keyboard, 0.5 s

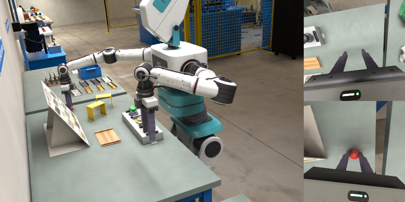R -583 735 1838, 0 100 0, -13 0 99, 38. L -58 588 1129, 0 100 0, 38 0 -92, 59. Base. Camera 1606, -3 37 93, 100 8 0

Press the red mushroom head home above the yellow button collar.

R> d25 r80 s18 q1 x10
